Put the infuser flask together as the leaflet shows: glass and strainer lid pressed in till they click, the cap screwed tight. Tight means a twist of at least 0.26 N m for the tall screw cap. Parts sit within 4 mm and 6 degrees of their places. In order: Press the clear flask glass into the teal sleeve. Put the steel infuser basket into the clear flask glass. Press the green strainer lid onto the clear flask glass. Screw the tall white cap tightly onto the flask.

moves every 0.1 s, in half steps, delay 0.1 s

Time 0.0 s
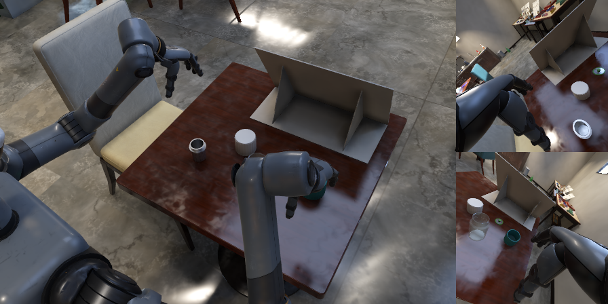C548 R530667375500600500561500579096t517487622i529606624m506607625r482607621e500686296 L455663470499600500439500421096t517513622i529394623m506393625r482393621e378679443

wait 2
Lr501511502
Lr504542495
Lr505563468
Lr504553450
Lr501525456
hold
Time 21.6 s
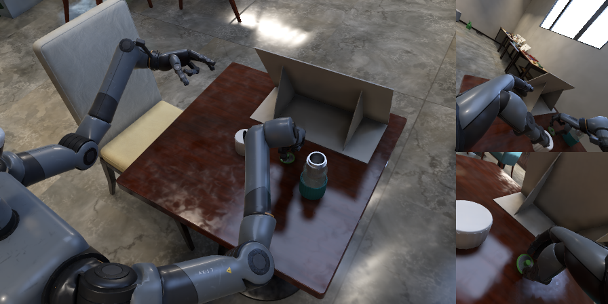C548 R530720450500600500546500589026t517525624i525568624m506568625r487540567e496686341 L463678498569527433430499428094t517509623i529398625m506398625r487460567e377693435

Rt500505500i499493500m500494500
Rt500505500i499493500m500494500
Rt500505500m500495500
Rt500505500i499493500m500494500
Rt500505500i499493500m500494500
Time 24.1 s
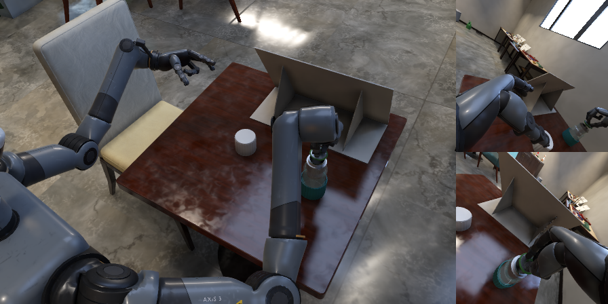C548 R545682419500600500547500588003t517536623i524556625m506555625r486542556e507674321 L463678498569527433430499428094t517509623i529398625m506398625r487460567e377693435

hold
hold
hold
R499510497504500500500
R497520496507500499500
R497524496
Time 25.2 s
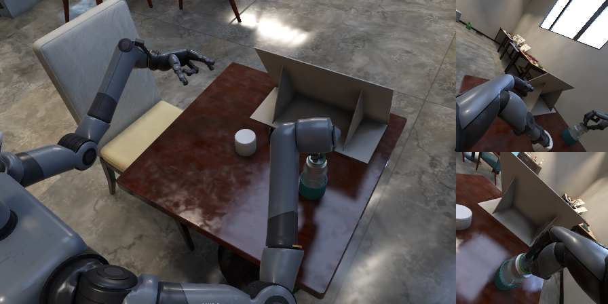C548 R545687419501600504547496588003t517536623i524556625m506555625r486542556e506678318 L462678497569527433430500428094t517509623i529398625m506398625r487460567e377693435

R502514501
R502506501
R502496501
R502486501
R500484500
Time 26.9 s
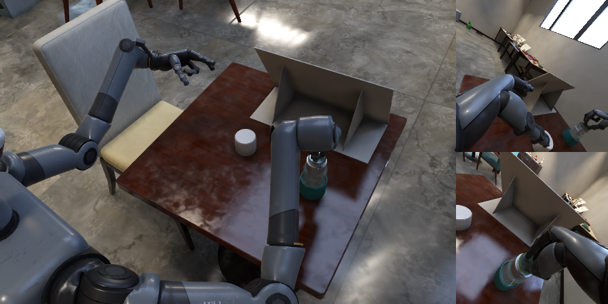C548 R545687420500600503547497588006t517534624i524558625m506556625r486542556e506677318 L463678498569527433430499428094t517509623i529398625m506398625r487460567e377693435

R500470500i500501500m500501500
R497448505t500496500i500504500m500504500
R482448517500496500500t500489499i501512499m500513499r500499504
R464462533500492500500t500485500i502517499m500518499r500499505
R444484550498488499500t500483500i502517500m500518500r500499505
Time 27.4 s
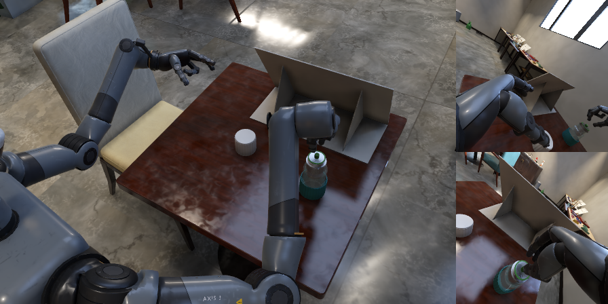C548 R541676423500600504544497590026t517525623i525568625m506567624r487541559e507673324 L463678498569527433430499428094t517509623i529398625m506398625r487460567e377693435

R429504564497486501500t500483500i502516500m500517500r500499506
R421518571497484501500t500482500i501515500m500516500r500499505
R423524572498484499500t500482500i502516500m500517500r500500504e486502547
R424530570500484500500t500483500i501514500m500517500r500500502
R424536570500484500500t500489500i501510500
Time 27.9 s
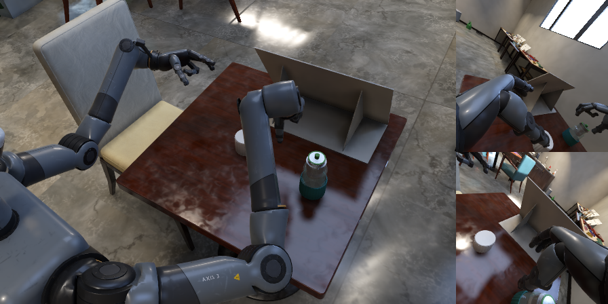C548 R520681442500600501531499595079t516498624i528593625m506594625r487540566e503673337 L463678498569527433430499428094t517509623i529398625m506398625r487460567e377693435

R425544569500486500500i501506500
R428548566500486500500
R433554562500484500500
R439558556500484500500
R455562542500488500500
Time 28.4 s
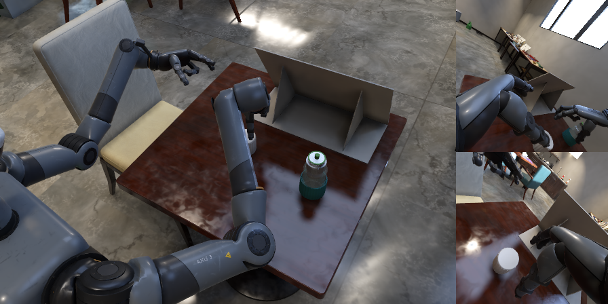C548 R503693459500600500518500598090t516493624i528600625m506600624r487540566e497676348 L463678498569527433430499428094t517509623i529398625m506398625r487460567e377693435

R472558526500492500500
R487538511
R495516502
hold
hold
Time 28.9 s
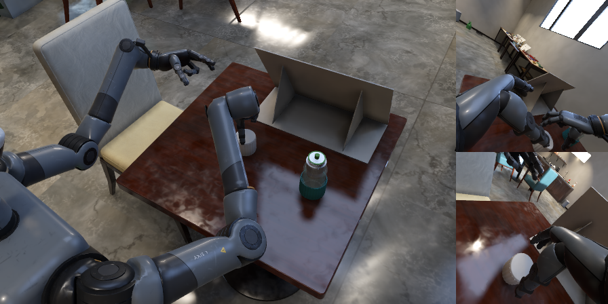C548 R497704464499600500513500599090t516493624i528600625m506600624r487540566e493680352 L463678498569527433430499428094t517509623i529398625m506398625r487460567e377693435

hold
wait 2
R501526498
R501550498
R501558498
R502550501t500502500i500498500m500497500
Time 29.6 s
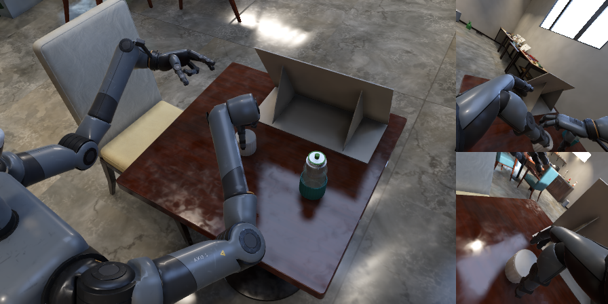C548 R498712463499600500513500599090t516493624i528600625m506600624r487540566e492684351 L463678498569527433430499428094t517509623i529398625m506398625r487460567e377693435

R500532500t500508500i499492500m500491500
Rt500511500i499489500m500487500
R500502500t500510499i499490499m500488500
Rt500510499i499490499m500488500
Rt500511500i499489500m500488500
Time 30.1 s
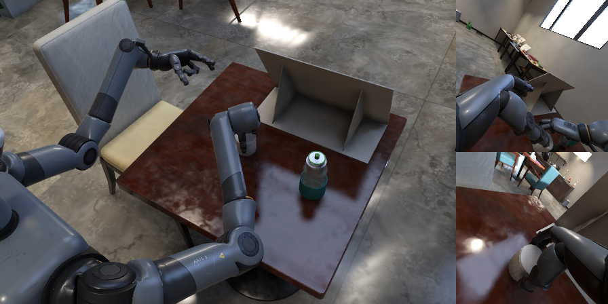C548 R498716463499600500513500599063t517506623i527586624m506585624r487540566e491685350 L463678498569527433430499428094t517509623i529398625m506398625r487460567e377693435

Rt500502500i499493500m500497500
Rt501514500m500496499r500500499
Rt502529497i499490499m500491498r500500497
R500494500t503540493i499485498m500485496 L504500497
R501472498500496500500t503537493i499483498m500484496r500500497 L522508480
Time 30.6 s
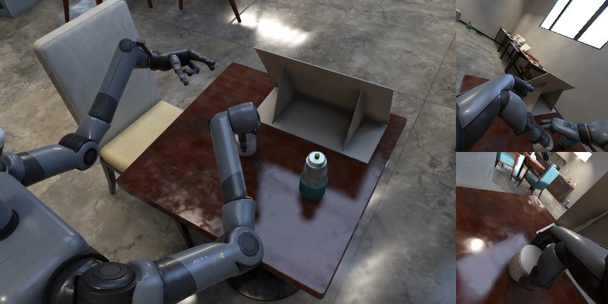C548 R498716463499600500513500599058t516509624i527584625m506584624r487540564e491685350 L463678498569527433430499428094t517509623i529398625m506398625r487460567e377693435

R506448494500488500500t503538492i499481498m500481496r500500497 L544516460e505522478
R518426480500480500500 L561522442e492528480
R531412467500472500500t504537492r500500497 L569524430e489530478
R544412456500468500500 L574526424e492528477
R553420447500468500500r500501497 L577526423e494522481
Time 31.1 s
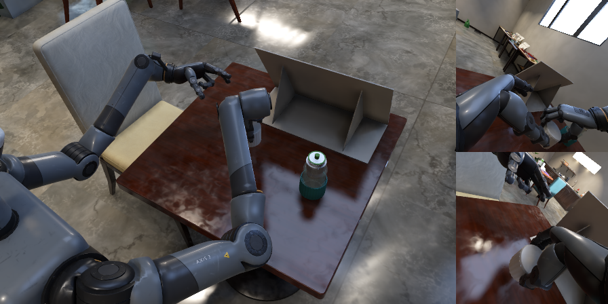C548 R504697457500600500493500600058t516509624i527584625m506584625r487540560e497677348 L480684482569527433430499428094t517509623i529398625m506398625r487460567e377700429

R561430442499468502500 L578528426e493512492
R565434442499468502500 L577528428e499506493
R567440438500468500500r500501498 L575530427e506502494
R569444435500466500500 L576528425e512498495
R575450431499468502500 L574526424e516496495
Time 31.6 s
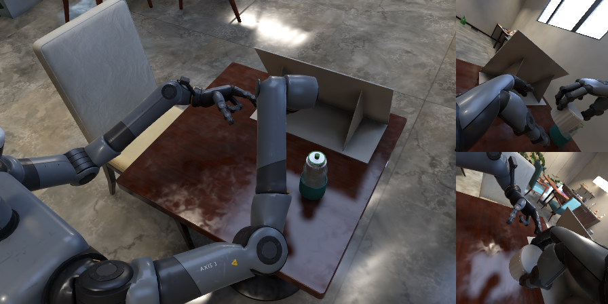C548 R519681442500600500466500594058t516509624i527584625m506584625r487542557e503668342 L499692463569527433430499428094t517509623i529398625m506398625r487460567e377702428

R580456431499468502500 L572524425e519490499
R581464430498468499500 L573526428e522480505
R575474431498470499500 L574530429e530472507
R561494444500478500500 L575530427e539468503
R545512463500486500500 L574528429e548468494
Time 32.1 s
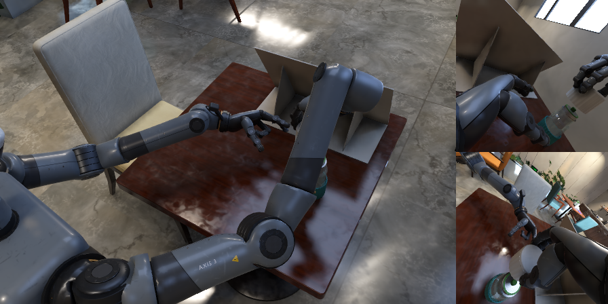C548 R540671424500600500440499580058t516509624i527584625m506584625r487542556e505656341 L520699443569527433430499428094t517509623i529398625m506398625r487460567e383697428

R526516480498492499500 L564526439e550476479
R508508493 L550522452e545486472
R500502500 L530512473
L512504490
hold
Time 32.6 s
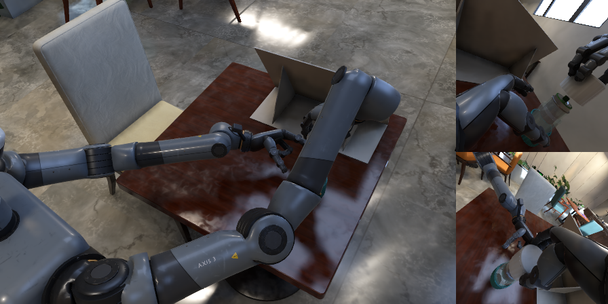C548 R545674420500600500436500577058t516509624i527584625m506584625r487542556e505653342 L533705430569527433430500428094t517509623i529398625m506398625r487460567e395691424

L500500500
hold
hold
hold
R496518498 L514504487
R497534496t505537492r500501500 L528510472
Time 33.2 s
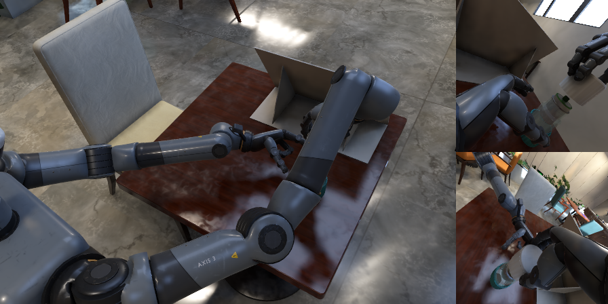C548 R544674420500600500436500577058t516509624i527584625m506584625r487542556e505653342 L534705430569527433431499428094t517509623i529398625m506398625r487460567e395691423

R500536496 L539514462
R500530496 L540514458t500495501i500502500m500503500e540474472
R498528499 L533512463t500490501i499507500m500508500e535468480
R497526501 L525508475t500487500i499511499m500512500e528470486
R499526502 L513504489t500490499i499510499m500512500e518484492
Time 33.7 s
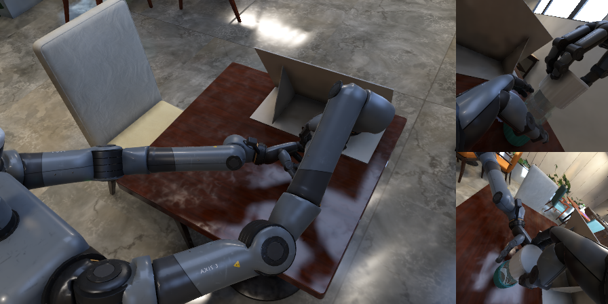C548 R544683419500600500436500577058t517509624i527584625m506584624r486543556e506659339 L543708420569527433430499428082t517502624i528404625m506403625r487460567e404686417

R502534501497508501500 Lt500491499i499510499m500512500e506494497
R504520502499544502500 L504502502t500489500i499512500m500512500
R501508498498584499500 Lt500488500i499513500m500508500
R499508497500604500500 Lt500487499i500505500m500504499r500500499
R499508497502608501500 Lt502474497i499511500m500511498r500500497
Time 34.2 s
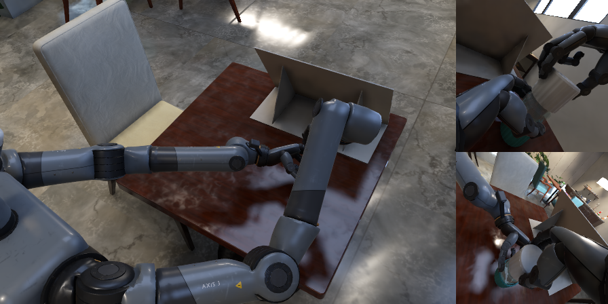C548 R545687419500600500484500599058t517509624i527584625m506584625r486543556e508669325 L544709419569527433430499428060t516492623i527415625m506414625r487460567e407683416

R500508500500610500500 Lt503462492i499517499m500517496
R497508501500610500500 Lr500500497
R498508499500610500500 Lt504463492i499519498m500519496r500500497
R500510500500610500500 Lr500500497
R499510502499610502500 Lr500500497
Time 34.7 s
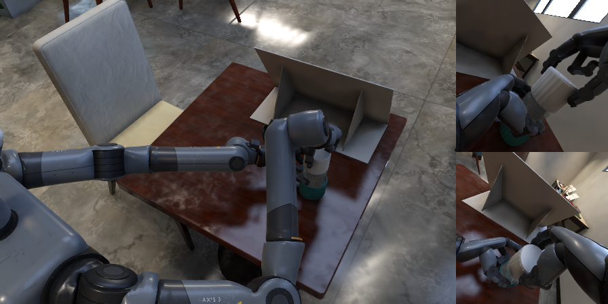C548 R545687419500600501569500572058t517510624i527584625m506584625r486543556e507674319 L544708419569527433430499428058t516490623i527415625m506414625r487460562e407683416

R499508502497610501500
R500508500497612501500e483492586 Lr500499497
R500508500498608499500e477488590
R498508504498590499500e485466571
R496508503497568501500e507418533 Lt505463492r500499498
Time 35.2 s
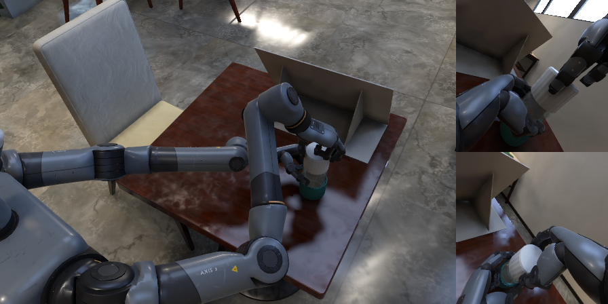C548 R545687419500600502596500473058t517509624i527584625m506584625r486543556e503670341 L544708419569527433430499428058t516490624i527415625m506415625r487459558e407683416

R498508499497560501500e512394520
R502510496498562504500e499400531
R501510498498578504500e474400557
R501510498499590502500e452408581
R501506498500564500500e458446562
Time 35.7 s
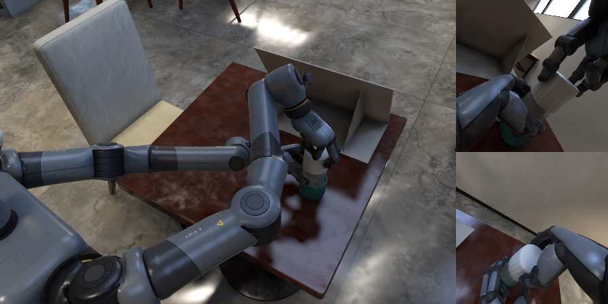C548 R545687418500600500565500424058t517509624i527584625m506584624r486543556e502648349 L544708419569527433430499428058t516490624i527415625m506415625r487458556e407683416

R501506498500526500500
R502506496
Rt502537492
Rt502530495i499484498m500485497
R500506500t501512499i500494500m500494499
R500504500t500499500i500501500m500501500e497492501
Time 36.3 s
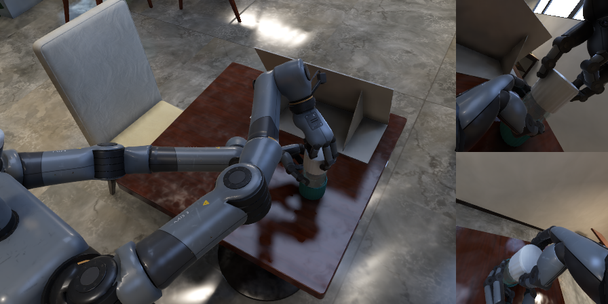C548 R545687418501600500549500413058t517509624i527584625m506584625r486543556e497641357 L544709419569527433430500428058t516490624i527415625m506415625r487458556e407683416

R500502500i500502500e496488503
R500500500500496500500t500499500i500502500m500502500e502490496
R499498502500464500500t500499500i500502500m500502500e521476466
R500498500500426500500t500496500i500505500m500505500r500500501e537456427 L500500500
R502496496500406500500t500490500i501510500m500512500r500499505
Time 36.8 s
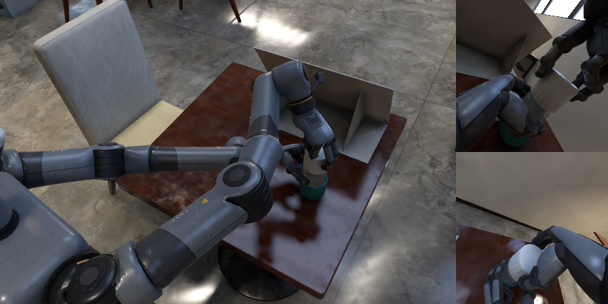C548 R545687418501600500559500419064t517506623i527586625m506586624r486543556e498637354 L544709419569527433430499428058t517490624i527415625m506415625r487458556e407683416

R499498497502396501500t500490500i501510500
R498500499502392501500t500494500i501506500m500506500r500499505
R500500500500392500500i500501500r500499505
R500498500500392500500t500501500
R500498500502390501500r500499504e509500412
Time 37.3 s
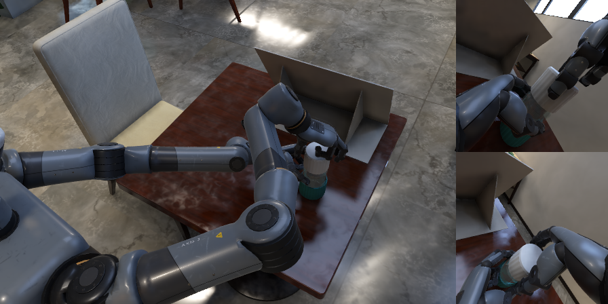C548 R545687419500600500600500503084t517496623i528597625m506597625r487541563e507632327 L544709419569527433430500428058t517490624i527415625m506415625r487458556e407683416

R500496500502394501500
R502496501502400501500
R502496501502406501500
R504496500502412501500
R504496500502416501500
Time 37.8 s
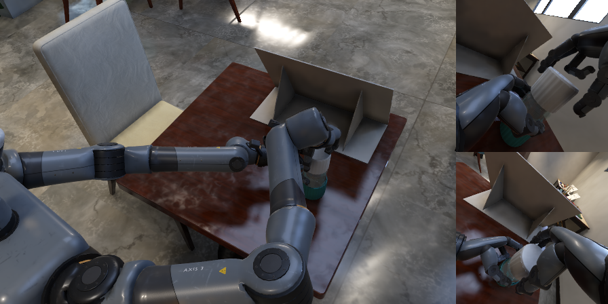C548 R545687419500600499554501584083t517497624i528596625m506597625r487540567e509632311 L544709419569527433430500428058t517490624i527415625m506415625r487458556e407683416

R502496501502414501500
R501498503501410503500e509552543
R501498503501408503500
R502504501499408502500
R499500502499414502500t500503500i500497500m500497500
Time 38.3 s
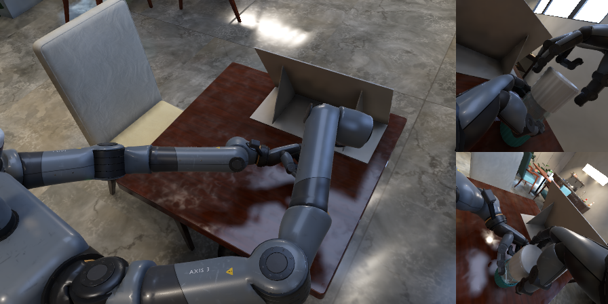C548 R545687420500600500465500594083t517497623i528596625m506597625r487540567e510643324 L544709419569527433430500428058t517490624i527415625m506415625r487458556e407683416

R497502501499446502500t500509500i499492500m500492500
R497502501499480502500t500512500i499488500m500488500
R499504497t500512500i499488500m500488500
R499506497500508500500t500512500i499489500m500488500
R500506500500542500500t500505500i500498500m500498500
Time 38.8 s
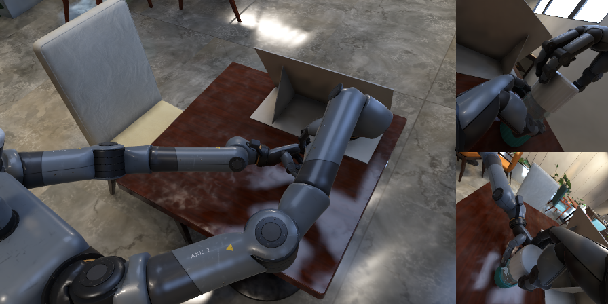C548 R544687420500600500436500577062t517507624i527585625m506586625r487540567e508644334 L544709419569527433430500428058t517490624i527415625m506415625r487458556e407683416

R501504498498580499500t501519499i500493500m500493499r500500498
R502504496499594502500t502533495i499487499m500487497r500500497e508474404
R501504498502592501500t503537493i499483498m500483496
R500504500500588500500t503537493i498480498m500481496r500500497
R500504500500588500500r500500497
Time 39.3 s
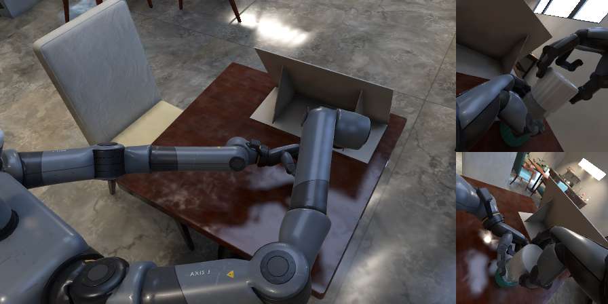C548 R545687419500600499496501600059t517510624i527585625m506585625r487541564e510640315 L544709419569527433430500428058t517490624i527415625m506415625r487458556e407683416

R500504500503590499500t503536492
R500504500501594498500r500500497
R500504500500598500500e500494525
R502504501500602500500
R502504501500608500500r500501497
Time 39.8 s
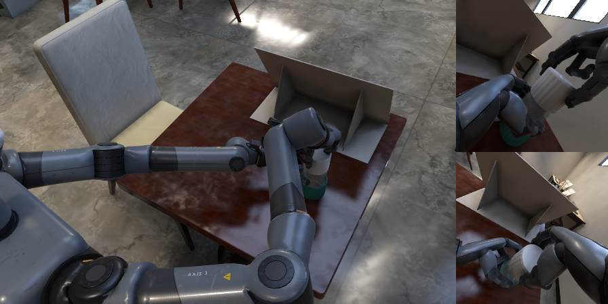C548 R545688419499600500573501568058t516510624i527584625m506585625r487541560e510637312 L544709419569527433430500428058t517490624i527415625m506415625r487458556e407683416

R500504500498610499500
R500504500498612499500e487504597
R500504500498612499500
R501502498498610499500r500501499
R498504499497606501500e460510605
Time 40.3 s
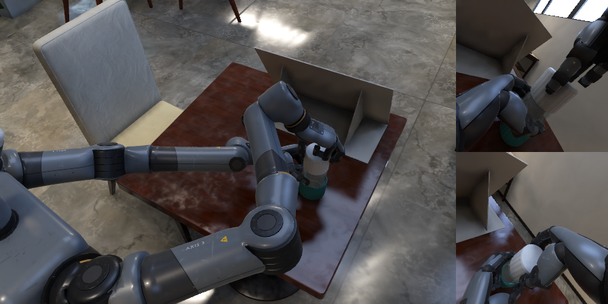C548 R545688419500600501593501463058t516510624i527584625m506585625r487542557e506639340 L544709419569527433430500428058t517490624i527415625m506415625r487458556e407683416

R498506499497598501500e448492602
R497504501498582499500e445488591
R497502501498546499500
R498502499t505537492
R499502497500502500500
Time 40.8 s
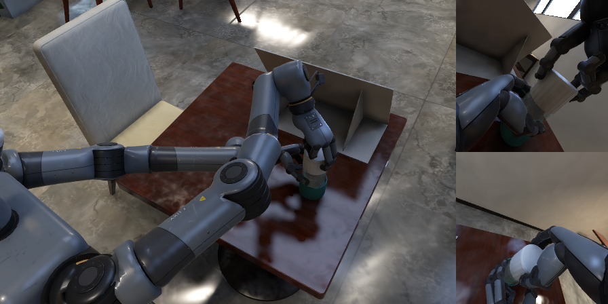C548 R545688419501600500550500413058t516510624i527584625m506585625r486542556e496638358 L544709419569527433430500428058t517490624i527416625m506415624r487458556e407683416

hold
hold
Rt502525497i499487499m500488498
R501500498t500506500i500497500m500497500e497490501
R500498500t500499500i500501500m500501500e494484503
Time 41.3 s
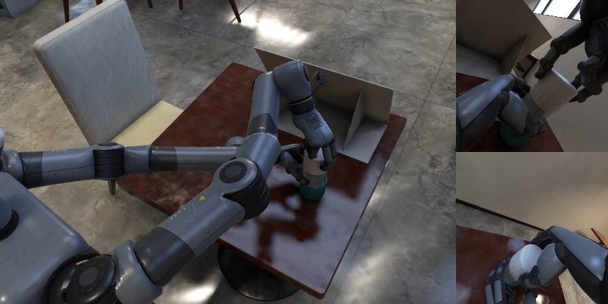C548 R545688418501600500549500413059t518509624i527584625m506584625r486542556e496638358 L544709419569527433430500428058t517490624i527416625m506415624r487458556e407683416

R500496500499494502500t500499500i500502500m500502500e498486499
R500496500500460500500t500499500i500502500m500502500e524476456
R501498498500424500500t500499500i500502500m500502500
R499498497500404500500t499493499i501507500m500506500r500499502
R498500499502396501500t499487499i501512500m500511500r500499505
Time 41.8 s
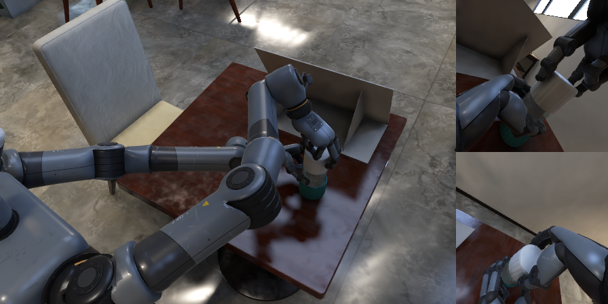C548 R545687418500600500584500446067t518505624i527589625m506588625r486542557e502631344 L544709419569527433430500428058t517490624i527415625m506415624r487458556e407683416

R498500499502392501500i501509500m500509500r500499505
R501498498500390500500t499495500i500503500m500504500r500499505
R500498500502390501500t500501501r500499505
R500500500502390501500r500499505e509500412
R500498500502394501500
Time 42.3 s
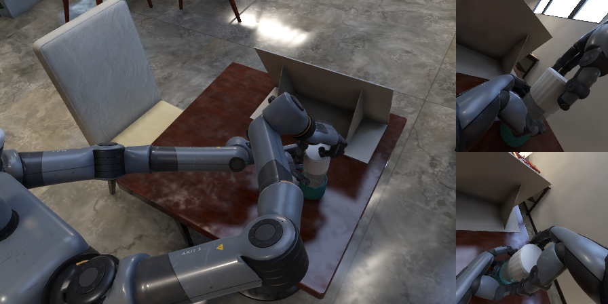C548 R545688419500600500594500535085t517495623i528596625m506596625r487540564e508630322 L544709419569527433430500428058t517490624i527415625m506415624r487458556e407683416

R500498500502400501500t500501500
R500498500502406501500
R502498501502414501500
R502498501502418501500
R502498501502416501500
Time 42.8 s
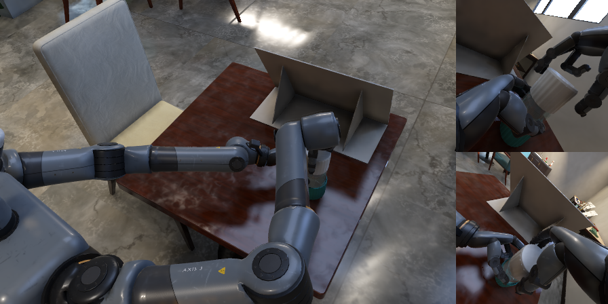C548 R545687419500600499531501595083t517497624i528596625m506596625r487540566e508631311 L544709419569527433430500428058t517490624i527415625m506415624r487458556e407683416

R501498503502414501500e511548540
R501498503502412501500
R503502499499410502500
R500500500499410502500t500502500i500499500m500498500
R497504501499440502500t500507500i499494500m500493500
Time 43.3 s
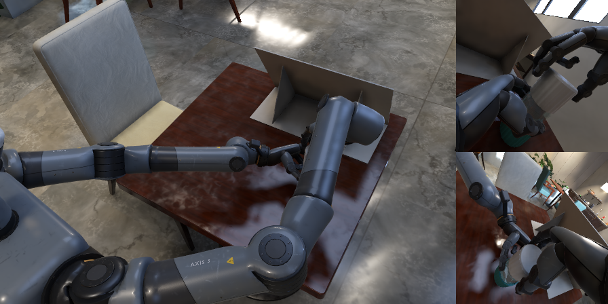C548 R545687420500600500451500587083t517497624i528596625m506596625r487540566e510641324 L544709419569527433430500428058t517490624i527415625m506415624r487458556e407683416

R497504501499478502500t500511500i499490500m500489500
R499502497t499511500i499490500m500488500
R501506498500504500500t499511500i499490500m500488500
R502506501498538499500t500506500i499490500m500496500
R502504501498578499500t501504500i500500499m500498499
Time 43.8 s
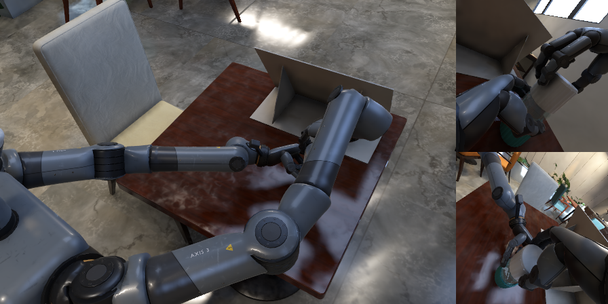C548 R544688420500600499445501584061t517507624i527584625m506584625r487540566e509643330 L544709419569527433430500428058t517490624i527415625m506415624r487458556e407683416

R502504496500594500500t501518499i500495500m500492498r500500498
R502504496502592501500t502532495i499488499m500486497r500500497
R500504500502588501500t502536493i499483499m500482496e494466443
R498504499502586501500t502536493i499481498m500480496r500500497
R500504500501586498500i499480498m500479496r500500497
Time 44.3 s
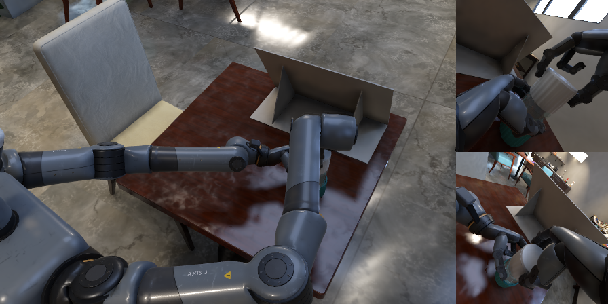C548 R545688420499600499518501598058t517510624i527585625m506585624r487540564e510637313 L544709419569527433430500428058t517490624i527415625m506415624r487458556e407683416

R500504500501590498500
R500504500500596500500t503536492i499481498r500500497
R500502500500600500500
R500502500500606500500
R501502498498610499500r500501498e495502581
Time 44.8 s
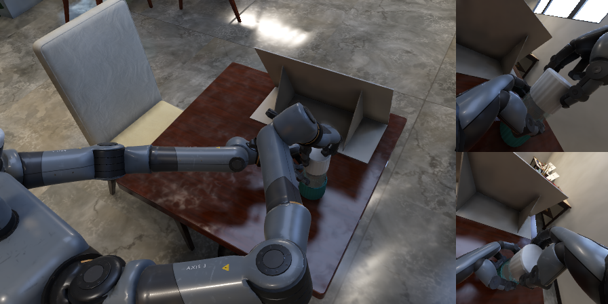C548 R545688419499600501588501548058t516510624i527585625m506584625r487540559e509635314 L544709419569527433430500428058t517490624i527415625m506415624r487458556e407683416

R503502499498610499500
R500502500498610499500e481508603
R500502500498610499500r500501499
R498502499498608499500e463516607
R498502499497602501500e451504605
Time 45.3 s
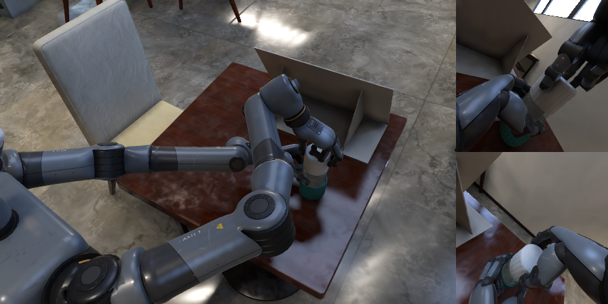C548 R545688418500600501580501440058t516509624i527584625m506584625r487542557e503638345 L544709419569527433430500428058t517490624i527416625m506415624r487458556e407683416

R498502499497586501500e445496595 Li499518498m499517497r500499500
R498500499498550499500
hold
hold
hold
